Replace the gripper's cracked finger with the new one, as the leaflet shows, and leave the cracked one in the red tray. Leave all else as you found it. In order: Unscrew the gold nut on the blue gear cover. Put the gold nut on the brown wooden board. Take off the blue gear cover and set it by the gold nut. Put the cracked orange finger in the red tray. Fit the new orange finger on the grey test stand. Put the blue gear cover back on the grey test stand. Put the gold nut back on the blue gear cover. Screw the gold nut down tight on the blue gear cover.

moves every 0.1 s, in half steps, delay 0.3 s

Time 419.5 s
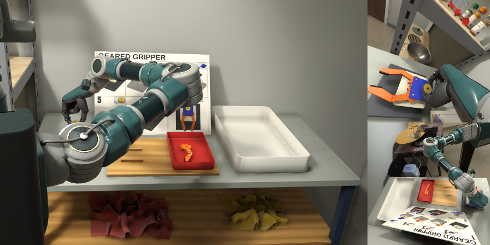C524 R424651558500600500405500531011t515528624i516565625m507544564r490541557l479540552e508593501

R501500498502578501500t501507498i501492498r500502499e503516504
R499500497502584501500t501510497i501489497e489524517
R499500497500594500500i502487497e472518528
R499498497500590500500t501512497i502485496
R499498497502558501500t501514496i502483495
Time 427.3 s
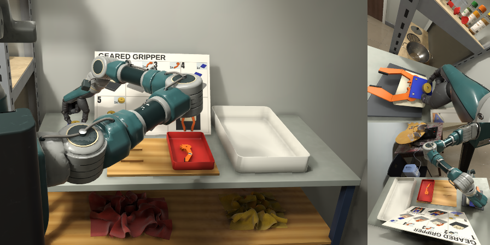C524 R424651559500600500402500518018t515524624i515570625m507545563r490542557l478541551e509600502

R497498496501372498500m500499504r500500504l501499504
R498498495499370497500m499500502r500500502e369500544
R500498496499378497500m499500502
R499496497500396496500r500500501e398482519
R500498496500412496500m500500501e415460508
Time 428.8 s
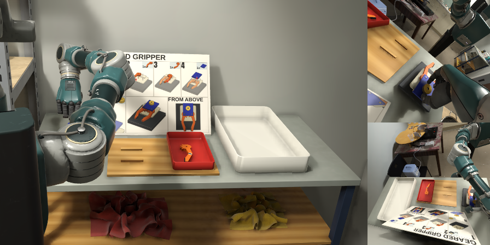C524 R424651559500600499521499402017t515524624i515571625m506543574r490540566l479539559e461593518

Rt500499500
Rt500503499i500498499
Rt501508498i501494498m500500498r500500498l500501498
Rt501512497i501491497m500500497r500500497l501500497
R498500495500526500500t501510498i501491498m500500497r500500497l501500497
R498500495502572501500m500500497r500500497l501501497e540502496
R500500496502610501500m500500497r500500497l501500498
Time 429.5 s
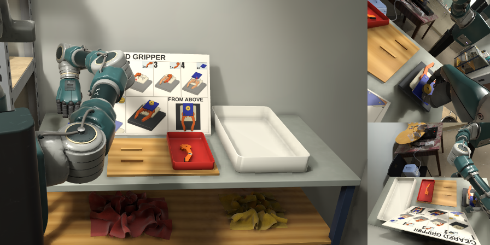C524 R424651559500600499520499402012t515528624i515567625m506543573r490540565l479539559e461593518

R500500496501626503500m500500497r500500497l500500498
R500502496501628503500m500500497r500501497l500500498e626524475
R499500497501628503500
R499500497501628503500m500500497r500501497l500501498
R499500497501630503500e611494443
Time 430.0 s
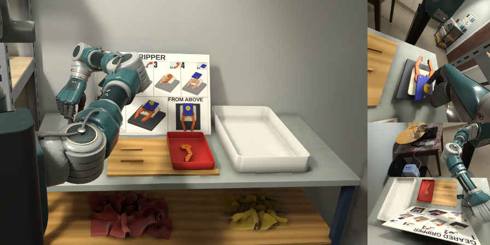C524 R424651559501600500459500409011t515528624i515566625m506543568r490540560l479539554e475593516

R499500497501620503500
R499500497504606502500m500501498r500501499l500501499
R499502497504594502500e548482460
R499500497502586501500
R499500497501580503500e520486479
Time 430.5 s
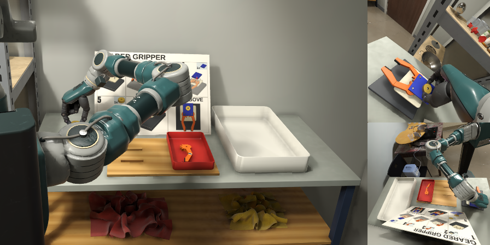C524 R424651559500600499400500494011t515529624i515566625m506543564r490541557l479541552e503594505

R499500497501578503500e514506489
R499500497502580501500e510520498
R499500497500584500500e496528512
R499500497500588500500e482528522
R501500498502574501500e476524524
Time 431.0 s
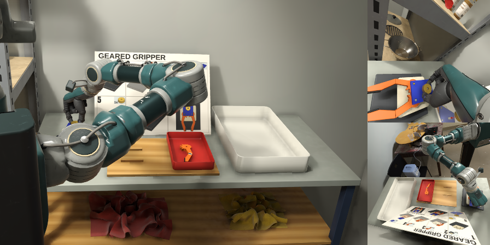C524 R424651558500600500418500557011t515529624i515566625m506544563r490542556l478541551e511591498

R501498498502544501500
R501498498
Rt504509498m500501500r499501499
hold
Rt504507498i501493498
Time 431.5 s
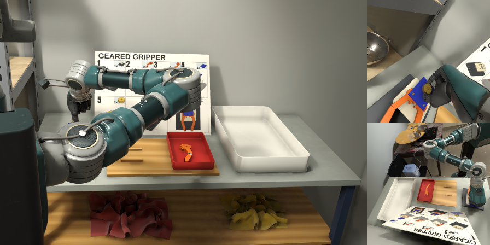C524 R424652558500600501470499595011t513529624i515566625m506544563r490542556l478541551e508596502

R499500497500492500500t501503499i500497499r501500500
R499500497500480500500t499500500i500501500m500499500
R501500498498454499500t500499500i500501500
R501500498499430497500t500498500i500502500
R501500498501416498500t500498500
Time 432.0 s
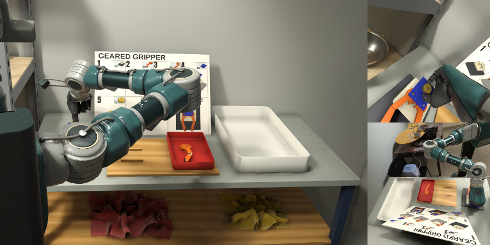C524 R424652558499600500470499595013t513528624i515567625m506545563r490543556l478541551e508596502

R499498497500412500500
R498498499500414500500
R498498499500412500500
R499498497500410500500t501498500m500500503r499499502l500499501
R499498497499406502500m500500506r500497503l501497503
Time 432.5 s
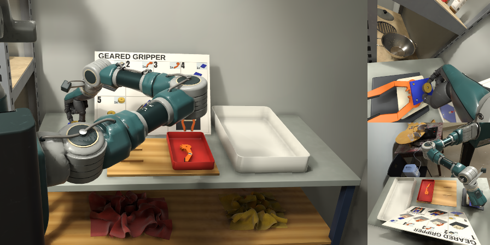C524 R424652558500600499420501560016t513526624i515570625m506544563r491543556l478541551e513600499

R497498496500396500500m500499507r500498506l501498505
R497500496500386500500t501499500m500499505e418508554
R497498496500378500500m500499503r500500503
R499498497498376499500m500500502r500500502l500500502e380498557
R499498497499374497500m500500502r500500502
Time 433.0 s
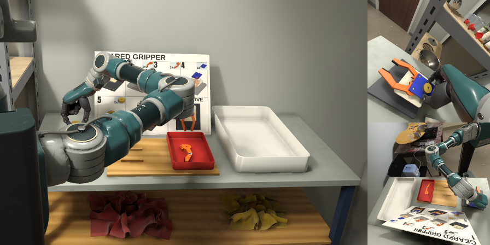C524 R424652559500600500402500482017t514524624i515570625m506543569r491540561l479539555e505603506

R499498497502374496500m500500502l500500502
R500496496501388498500m500500502r500500502l500500502e391490527
R500498496500408496500m500501502e413468511
R501496498500422496500l500500501e422448502
R501496498502434496500e436446498
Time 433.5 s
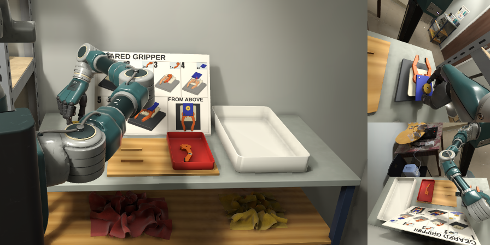C524 R424652559499600500468499405017t514524624i515570625m506543573r491540564l479539558e478603517

R501494498501460498500
R502498496501484498500
R502500496
R499500497
hold
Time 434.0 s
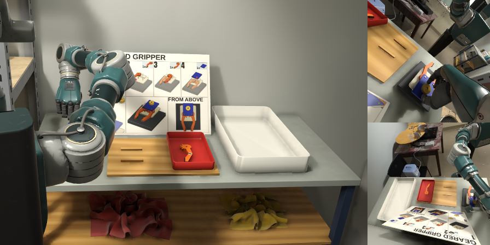C524 R424651559500600499520499402018t514524624i515570625m506544574r491540565l478539559e462593518

Ri500501500
Rt501504500i500497500
hold
hold
Rt500499500i500497500
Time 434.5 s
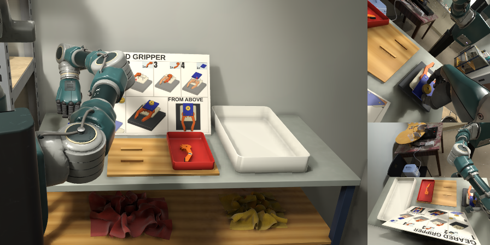C524 R424651559500600499520499402018t514524624i515570625m506544574r491540565l478539559e462593518

Rt500501500i499500500
Rt500505499i500496499m500500498r499500499l500500499
Rm500500497r500500497l501500497
Rm500500497r500500497
R500498496500524500500m500500497r500500497l501501497e507500499
R500500496502562501500m500500497r500501498
R500500496502592501500m500500497r500501498e559502495
R502500496499602502500i500496499m500500497l500501499
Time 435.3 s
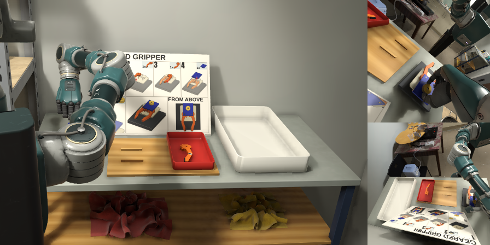C524 R424651559500600499520499402013t515527624i515567625m507544572r490540563l479539557e462594518

R500498496499604502500t502506499i501495499m500500497r499501498l500501498e594516484
R500500496501604503500t503507499i501494499m500500497r499501498
R499498497502604501500t503508499i501493499r500501497l500500498
R499498497502604501500t503509498i501492498m500501498l500501498
R499498497501604503500m500501498r500501498
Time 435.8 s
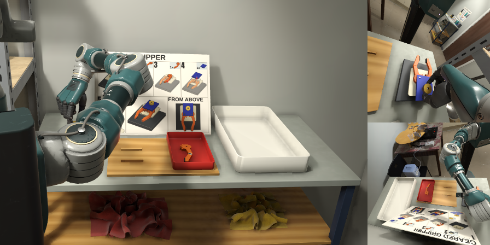C524 R424652559501600499452500412012t514528624i515566625m507544567r490541560l479541554e477594516

R499500497501604503500t502510498i500490498
R499498497501602503500l500500499e573488450
R499498497504598502500t505510498m500500499r500501499
R500498496502592501500
R498498495502586501500
